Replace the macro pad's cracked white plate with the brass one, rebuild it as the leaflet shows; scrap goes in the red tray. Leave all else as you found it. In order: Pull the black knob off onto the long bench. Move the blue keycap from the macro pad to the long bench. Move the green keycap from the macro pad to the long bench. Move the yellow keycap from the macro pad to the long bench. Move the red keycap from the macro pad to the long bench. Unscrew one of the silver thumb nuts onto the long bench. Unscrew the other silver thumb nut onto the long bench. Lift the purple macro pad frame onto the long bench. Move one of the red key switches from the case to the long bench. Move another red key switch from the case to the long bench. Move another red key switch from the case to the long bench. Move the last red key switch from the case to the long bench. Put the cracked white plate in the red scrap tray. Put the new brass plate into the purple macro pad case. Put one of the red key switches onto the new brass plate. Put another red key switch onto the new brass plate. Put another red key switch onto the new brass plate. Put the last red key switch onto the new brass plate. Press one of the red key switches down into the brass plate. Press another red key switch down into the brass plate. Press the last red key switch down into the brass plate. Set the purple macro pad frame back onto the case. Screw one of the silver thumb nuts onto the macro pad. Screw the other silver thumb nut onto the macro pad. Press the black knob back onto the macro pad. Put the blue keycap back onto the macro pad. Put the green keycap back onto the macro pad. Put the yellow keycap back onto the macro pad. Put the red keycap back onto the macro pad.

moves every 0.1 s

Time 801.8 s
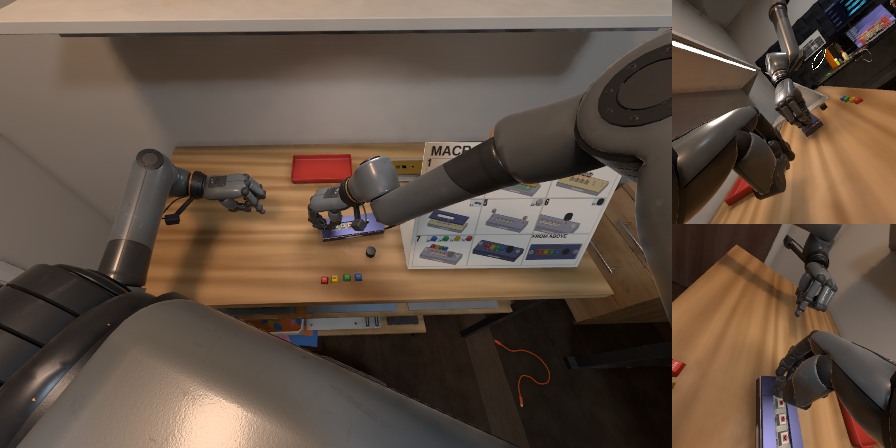C556 R493639349494600503405493530006t517536623i525560624m506558624r487542557e562527297 L452633354549587507414550492000t523456581i523453624m506456575r487459567e410610267 E522556

Re494497500
hold
hold
hold
hold
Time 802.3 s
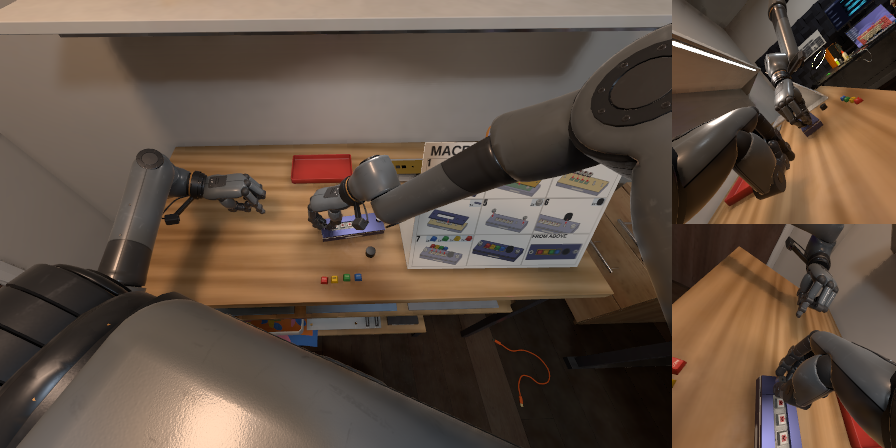C556 R492639349494600502404493528006t517536623i525561624m506558624r487542557e560527297 L452633354549587507414550492000t523456581i523453624m506456575r487459567e409610267 E522556

hold
R500500499
R500501499t499506498i500495499m500497499
Rt500502500i500498500m500499500
Rt500499500i500501500m500501500
Rt500499500i500502500m500501500
Rt500498500m500502500
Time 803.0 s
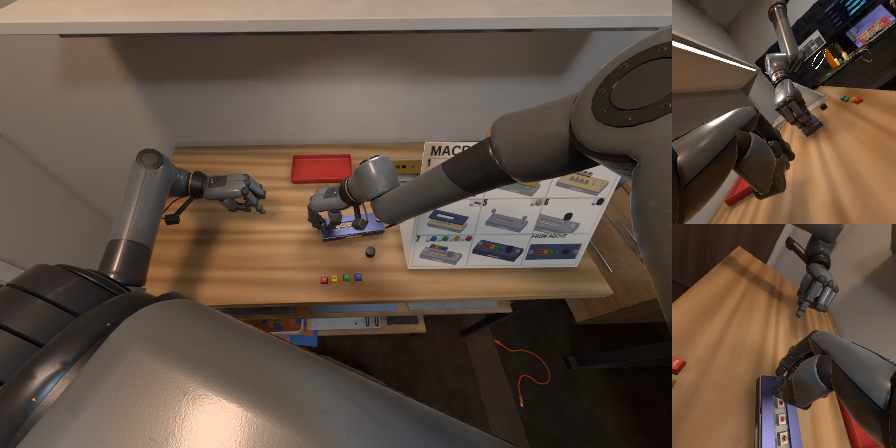C556 R492639349494600503404493528009t517535623i525562624m506559624r487542557e560527297 L452633354549587507414550492000t523456581i523453624m506456575r487459567e409610267 E522556

Ri500501500
hold
R500500500500506500500
R499501500500513500500
R499501499500520500500e545533497
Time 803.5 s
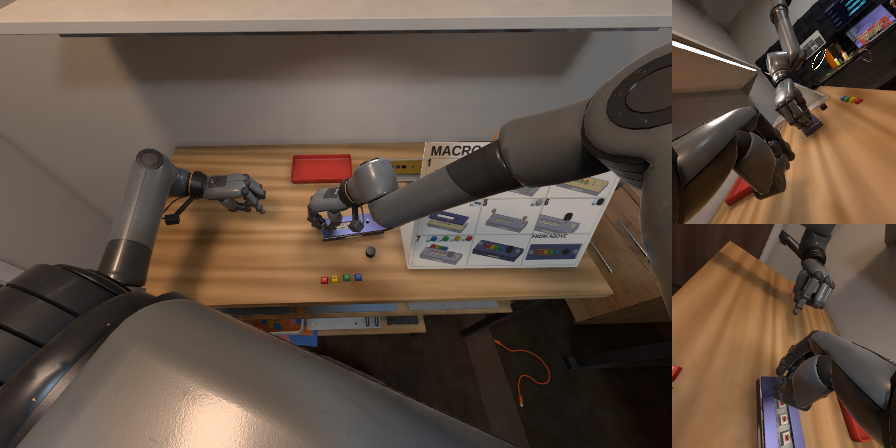C556 R492639349494600503407493537012t517534623i525563624m506560624r487542557e566530297 L452633354549587507414550492000t523456581i523453624m506456575r487459567e410610267 E522556

R500500498500526499500i500499500e547546494
R501500500500529500500i500498500
R500500501500530500500m500499499
R500500501501530500500
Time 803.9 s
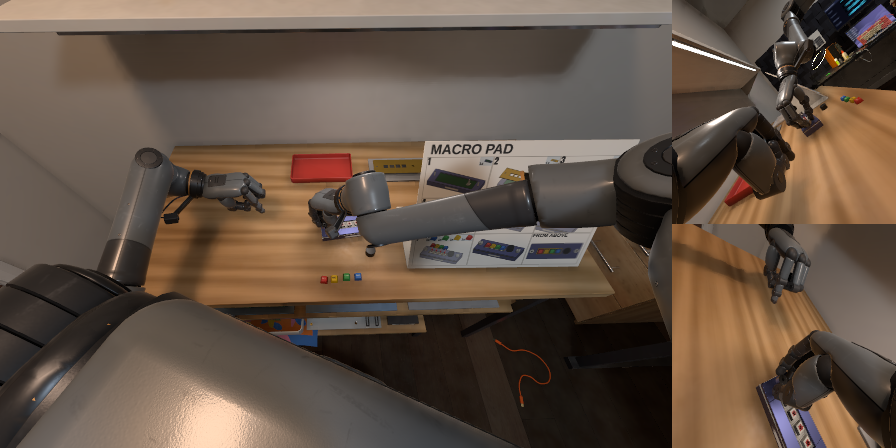C556 R493639349496600504429494570012t517534623i525562625m506561624r487542557e581547294 L452632354549587507414550492000t523456581i523453624m506456575r487459567e409610267 E522556

R499500500501530500500
R499500500500530500500i500499499e494519500
R499500500500529500500e488513502
R499500500501529500500i500499499e485513503
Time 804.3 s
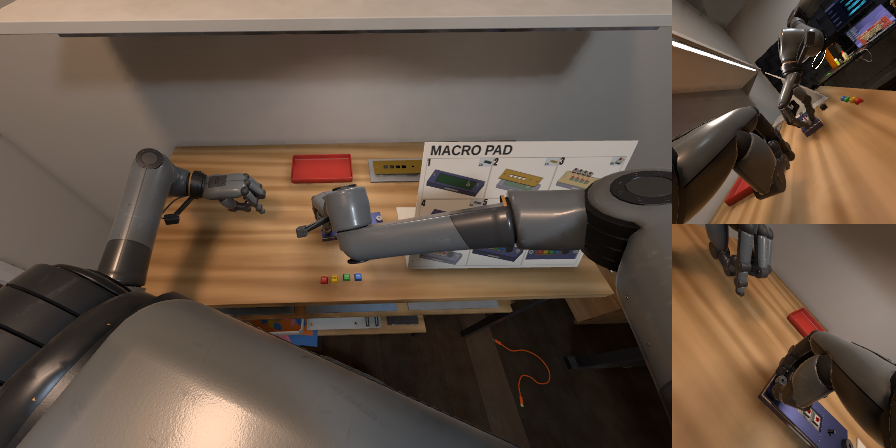C556 R493639349498600505461494592011t517533623i525561624m506560624r487542557e580557294 L452632354549587507414550492000t523456581i523453624m506456575r487459567e409610267 E522556

R499500500501529499500e483513504
R500500500500529499500i500499500e480513504
R500500500500529499500e478512503
R499500500500529500500t501501499e476512503
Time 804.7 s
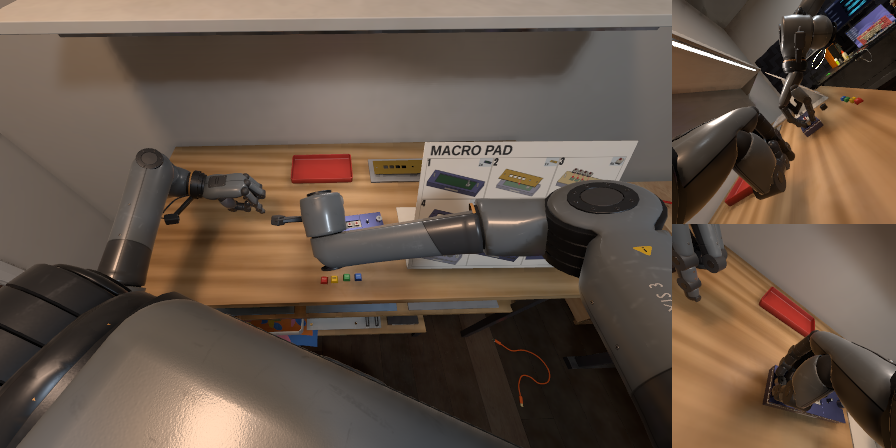C556 R494639349501600506509494599011t517533623i525561624m506560624r487542557e572563295 L452633354549587507414550492000t523456581i523453624m506456575r487459567e409610267 E522556

R498500499500529500500i500499500e475512502
R499500500500530499500t501502499e474512501
R499500500500530499500t500501500e473512500
R500500500500529499500e473512499
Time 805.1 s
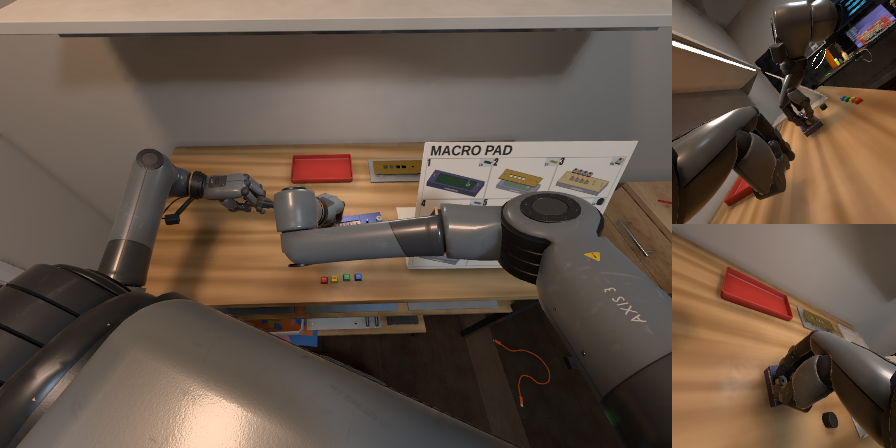C556 R494639348504600505551494586010t517534623i525561624m506560624r487542557e561568295 L452633354549587507414550492000t523456581i523453624m506456575r487459567e409610267 E522556

R500500500500528499500e473505500
R500500500500523500500e477496502
R500499500500516500500e482491502
R500499500500509500500e490493501
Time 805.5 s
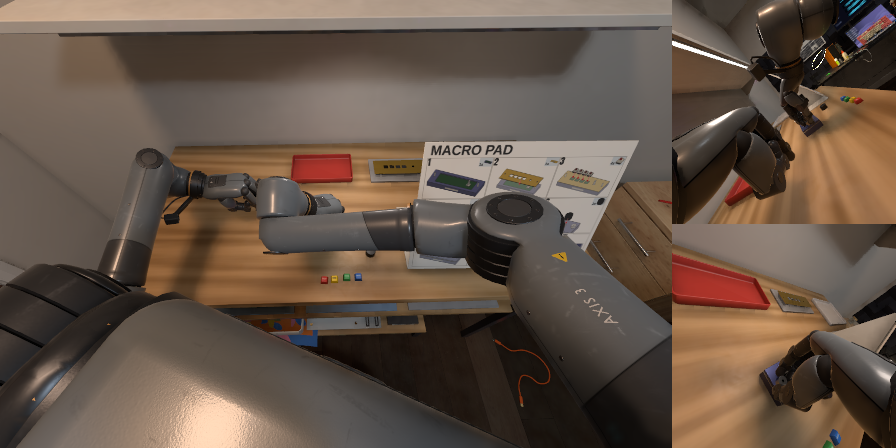C556 R494639348505600503577494563011t517533623i525561624m506560624r487542557e552568295 L452633354549587507414550492000t523456581i523453624m506456575r487459567e409610267 E522556

hold
hold
Rt500501500
R500500500t500498501i500502501m500499501r500498510
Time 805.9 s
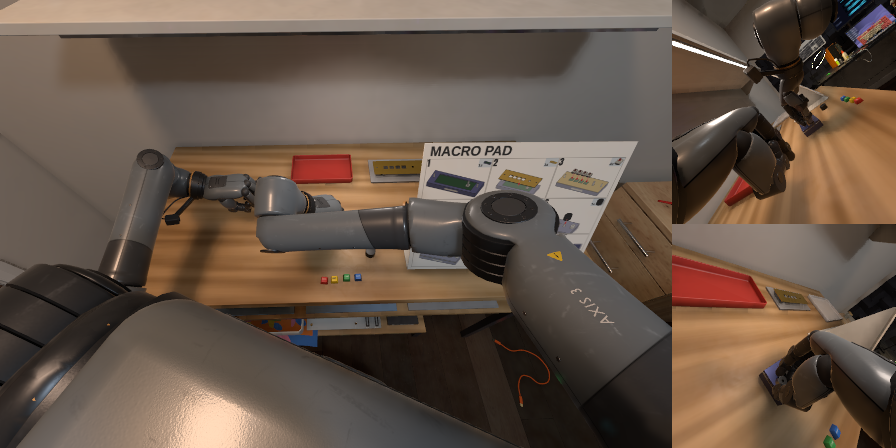C556 R494639348505600503579494561010t517534623i525561624m506560624r487542557e551567296 L452633354549587507414550492000t523456581i523453624m506456575r487459567e409610267 E522556

Rm500497501
hold
Rt500501500i500499500m500500499
Rt500505499i500497499m500499499r500501500
Rt500509497i500495498m500497498r500500497
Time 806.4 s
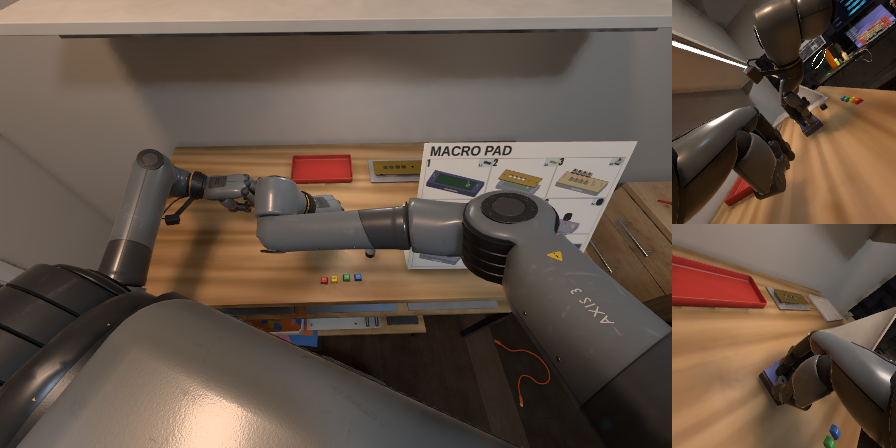C556 R494639348505600503579494561010t517534623i525561624m506559624r487540567e551567296 L452633354549587507414550492000t523456581i523453624m506456575r487459567e409610267 E522556

R500500500500499500500t500509498
R500500500500495500500t500506498r500500497
R501499500500489500500i500497500r500500497
R501499500500483500500r500500497
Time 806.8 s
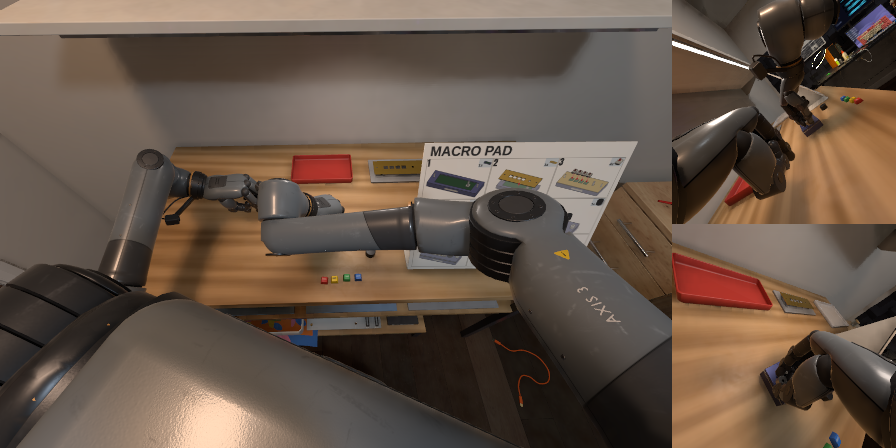C556 R494640348505600503574494567008t517535623i525560624m506558624r487540563e553567296 L452633354549587507414550492000t523456581i523453624m506456575r487459567e410610267 E522556

R500499499500478500500r500500497
R501500499500476500500e520488503
R501500499500476500500t501506499m500497499r500500497
R501499499500476500500i500496499
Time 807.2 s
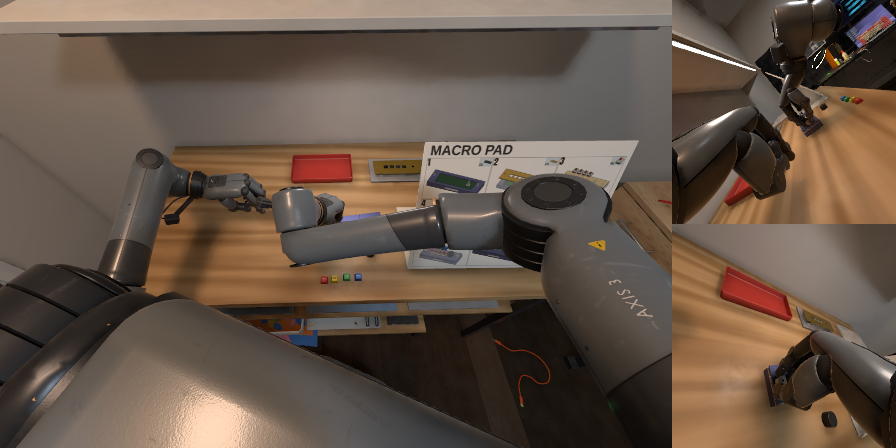C556 R494639348504600505543494590008t517535623i525560625m506558624r487540559e561562297 L452632354549587507414550492000t523456581i523453624m506456575r487459567e409610267 E522556

R501500499500475500500t501508498i500496498m500497499r500501498
R501500499500475501500i500495498m500496498r500501498
R501499499500476501500t500508497e520488498
R501499499500476500500t500509497i500494498m500495498r500501499e517487498
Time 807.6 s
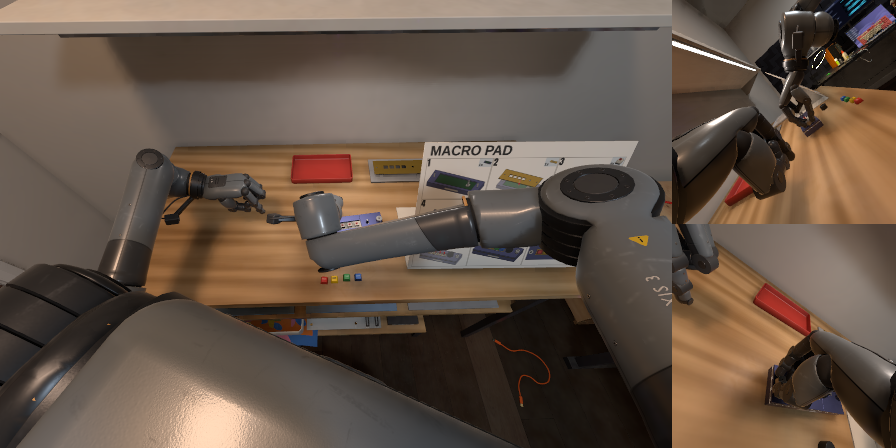C556 R494639348502600506512494599007t518536623i525560624m506558624r487541557e570558296 L452633354549587507414550492000t523456581i523453624m506456575r487459567e409610267 E522556

R501500500500475500500m500496499r500502499e516489498
R501500500500475501500e517490497
R501499500500476501500
R501499500499476500500
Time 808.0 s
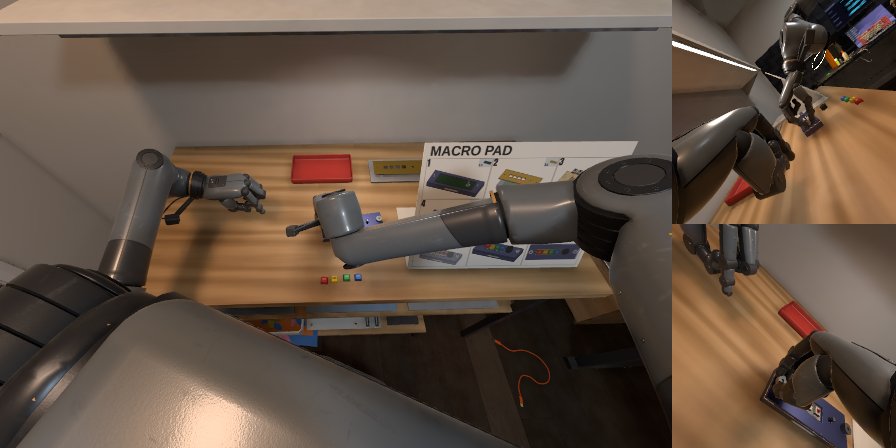C556 R493639348499600507471494596006t517536623i525560624m506557624r486543556e577553295 L452633354549587507414550492000t523456581i523453624m506456575r487459567e409610267 E522556

R501500500499476500500
R501500500500476501500
R501499500500476501500e505485499
R501500500500476500500 Le500501500
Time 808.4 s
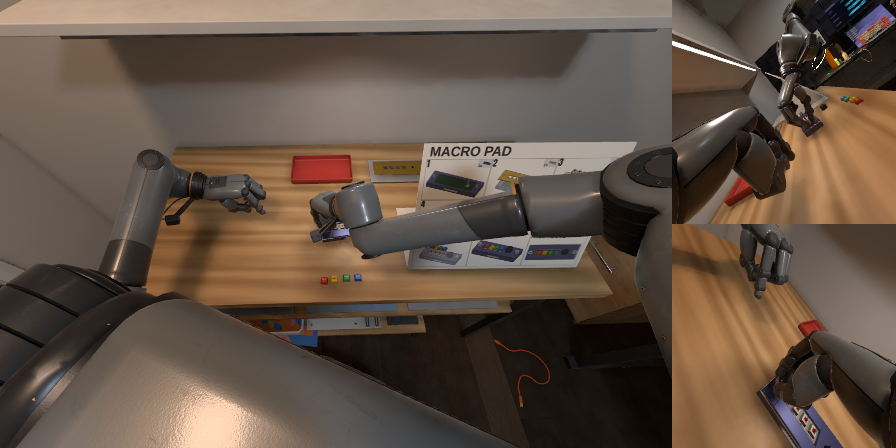C556 R493640348497600506443494582006t517536623i525560624m506558624r486543556e580549294 L452633354549587507414550492000t523456581i523453624m506456575r487459567e409610267 E522556

R501500500500475500500
R500500500499475500500
R500500500499476500500
R500500500500476500500
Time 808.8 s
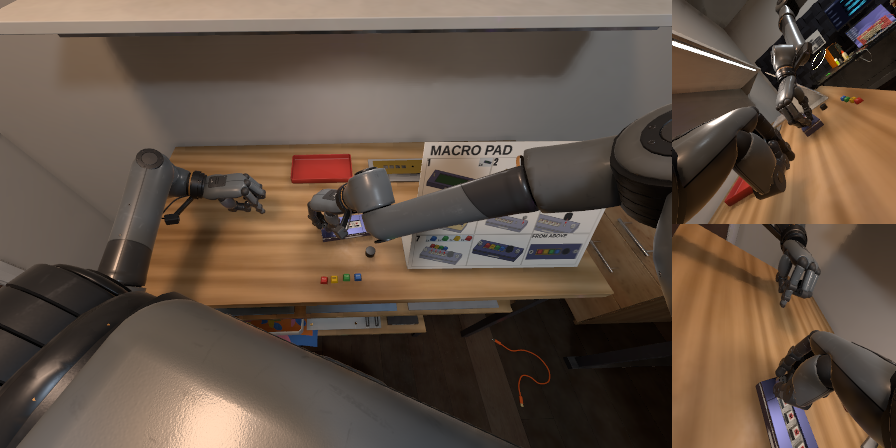C556 R492639348495600504415494552006t517536623i525560624m506557624r486543556e576539295 L452632354549587507414550492000t523456581i523453624m506456575r487459567e409610267 E522556

R500500501500477500500
R500500501500481500500
R500499501500486500500
R501499501500493500500
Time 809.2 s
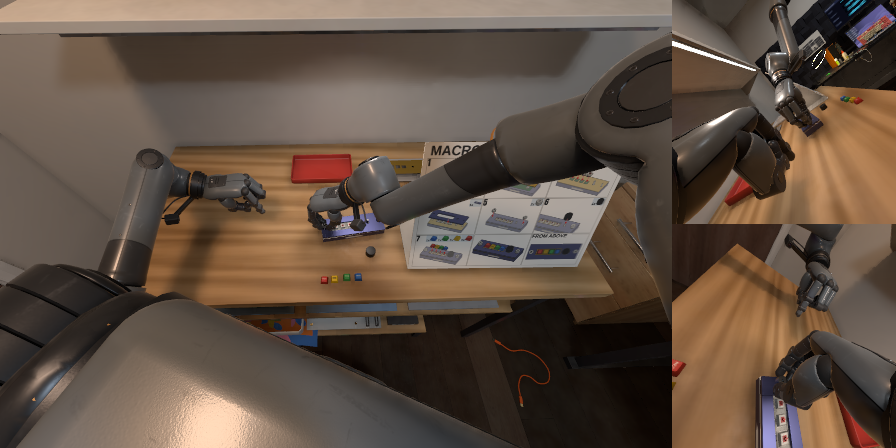C556 R492639348495600503405494529006t517536623i525560624m506557624r486543556e562528297 L452633354549587507414550492000t523456581i523453624m506456575r487459567e410610267 E522556

hold
hold
R500500500500500500500
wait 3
R500499500t501508498m500496498
R500498500
